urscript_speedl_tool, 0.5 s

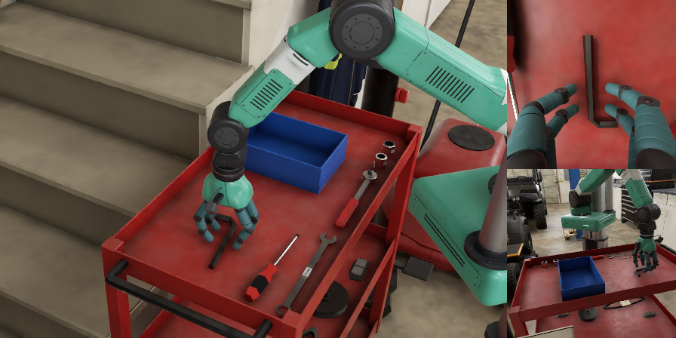R -14 918 1063, 0 100 0, -94 0 33, 41, tips 18 -29 147, 18 29 147, -18 29 147, -18 -29 147. Camera 1713, 3 58 81, 100 -4 0

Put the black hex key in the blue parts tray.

speedl(in_tool([0.000, 0.000, 0.010, 0.00, 0.00, 0.00]), a=5)
rq_move(170)
set_thumb([0.000, 0.000, 0.000])
set_index([0.000, 0.000, 0.000])
set_middle([0.000, 0.000, 0.000])
set_ring([0.000, 0.000, 0.000])
